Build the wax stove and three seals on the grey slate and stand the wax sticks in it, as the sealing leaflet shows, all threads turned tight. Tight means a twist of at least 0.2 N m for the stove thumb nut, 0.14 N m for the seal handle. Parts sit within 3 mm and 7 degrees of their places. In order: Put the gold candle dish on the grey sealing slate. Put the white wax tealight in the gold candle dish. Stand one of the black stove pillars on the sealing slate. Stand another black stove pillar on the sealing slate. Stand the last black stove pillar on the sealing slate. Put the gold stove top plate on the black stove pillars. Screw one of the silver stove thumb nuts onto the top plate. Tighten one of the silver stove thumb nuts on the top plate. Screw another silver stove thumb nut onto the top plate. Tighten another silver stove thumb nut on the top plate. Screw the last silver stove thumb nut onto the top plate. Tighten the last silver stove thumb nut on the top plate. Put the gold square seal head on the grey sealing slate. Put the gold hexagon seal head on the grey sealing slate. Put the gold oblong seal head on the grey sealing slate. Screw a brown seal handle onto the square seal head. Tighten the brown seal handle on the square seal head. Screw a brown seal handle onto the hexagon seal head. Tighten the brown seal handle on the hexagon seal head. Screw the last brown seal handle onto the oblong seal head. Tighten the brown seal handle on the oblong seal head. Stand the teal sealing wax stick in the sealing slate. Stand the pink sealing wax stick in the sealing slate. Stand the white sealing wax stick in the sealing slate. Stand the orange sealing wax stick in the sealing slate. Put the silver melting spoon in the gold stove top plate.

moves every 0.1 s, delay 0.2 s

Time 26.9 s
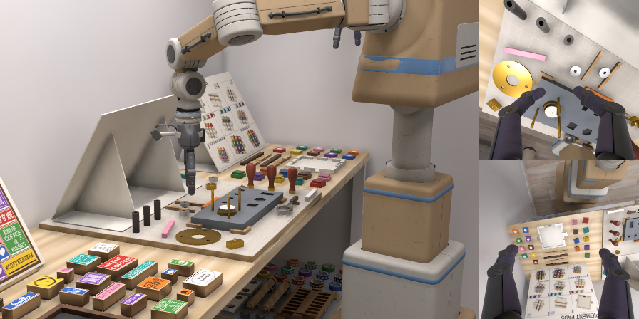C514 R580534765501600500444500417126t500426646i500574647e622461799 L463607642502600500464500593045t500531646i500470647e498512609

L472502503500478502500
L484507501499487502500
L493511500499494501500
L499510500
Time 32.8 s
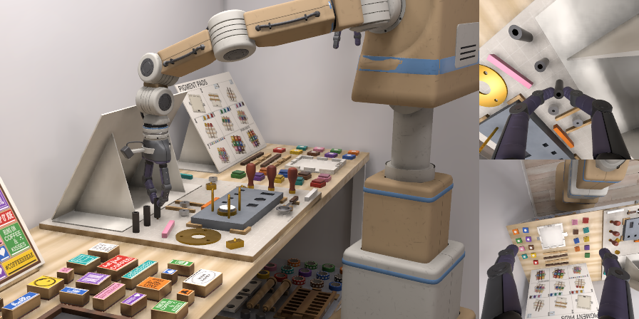C514 R580534765501600500444500417126t500426646i500574647e622461799 L452615644500600500439500579010t500513645i500487646e497519625

L515472499500506500500
L527472499500512500500
L542470498500518499500e506480462
L552468498500523499500e510478461
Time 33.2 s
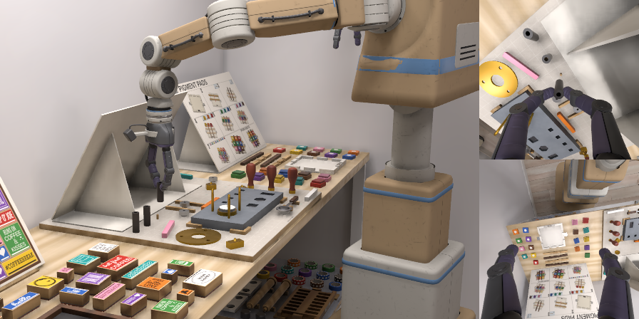C514 R580534765501600500444500417126t500426646i500574647e622461799 L459604643499600500449499586010t500513645i500487646e497512615

Re498501500 L554471497500524499500e511479468
L549476498500522499500e510481476
L539485499500517498500e507487487
L529492499500512498500e504492491
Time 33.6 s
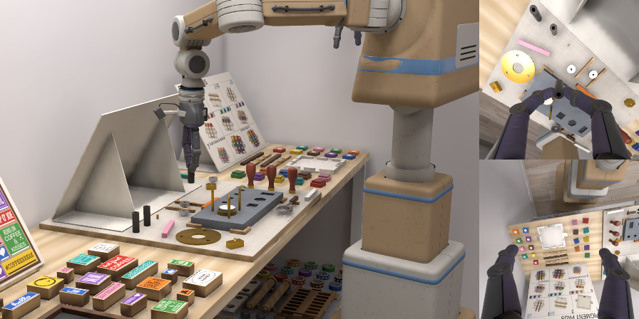C514 R580533765501600500444500417126t500426646i500574647e622461799 L477594642498600500475499597010t500513645i500487646e502503599

L518502499500507498500e501499497
L509508500500503499500e499503501
L504510500e498505503
L502506500
